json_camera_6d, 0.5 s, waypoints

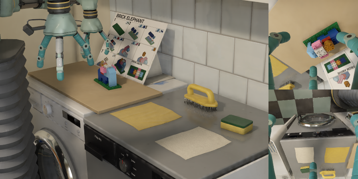R -193 -63 1228, 3 94 34, -4 -34 94, 142, tips 0 -82 147, 71 41 147, -71 41 147. L -177 -162 1927, 4 94 34, -44 -29 85, 96, tips 0 57 147, 49 -28 147, -48 -28 146. Base. Camera 664, -3 -94 -34
{"right": {"position": [-0.193, -0.063, 1.228], "rotation": [-0.999, 0.041, -0.029, -0.041, -0.336, 0.941], "gripper": 0.142, "thumb": [0.000, -0.082, 0.147], "index": [0.071, 0.041, 0.147], "middle": [-0.071, 0.041, 0.147]}, "left": {"position": [-0.177, -0.162, 1.927], "rotation": [-0.898, 0.183, -0.400, -0.439, -0.290, 0.851], "gripper": 0.096, "thumb": [0.000, 0.057, 0.147], "index": [0.049, -0.028, 0.147], "middle": [-0.048, -0.028, 0.146]}, "base": [0.000, 0.000, 0.000]}

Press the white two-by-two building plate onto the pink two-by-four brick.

{"right": {"position": [-0.193, -0.063, 1.228], "rotation": [-0.999, 0.043, -0.028, -0.041, -0.335, 0.941], "gripper": 0.142, "thumb": [0.000, -0.082, 0.147], "index": [0.071, 0.041, 0.147], "middle": [-0.071, 0.041, 0.147]}, "left": {"position": [-0.237, -0.178, 1.903], "rotation": [-0.923, 0.154, -0.353, -0.384, -0.299, 0.874], "gripper": 0.142, "thumb": [0.000, 0.083, 0.147], "index": [0.070, -0.040, 0.147], "middle": [-0.070, -0.041, 0.147]}, "base": [0.000, 0.000, -0.001]}
